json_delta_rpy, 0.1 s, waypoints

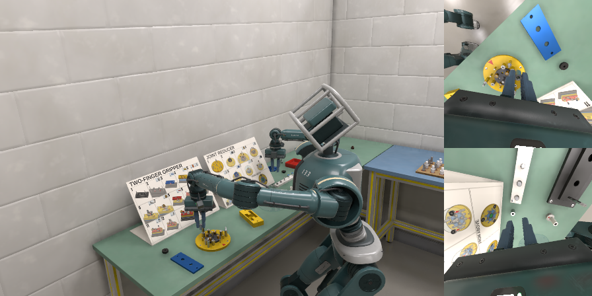R 197 -552 114, 3 12 -99, -96 28 1, 19. L 545 61 128, 0 1 -100, 100 -1 0, 13. Base. Camera 321 1298 861, 9 -95 -31, -100 -7 -6

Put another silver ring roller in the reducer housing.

{"right": {"position": {"x": -18.9, "y": -87.1, "z": 0.0}, "rotation": {"roll": 0.0, "pitch": -0.1, "yaw": -14.1}}, "left": {"position": {"x": 6.0, "y": -36.4, "z": -10.1}, "rotation": {"roll": -0.5, "pitch": 0.1, "yaw": 0.1}, "grip": 0.00}, "base": {"forward": 0.2, "left": -0.1, "turn_left": 0.0}}
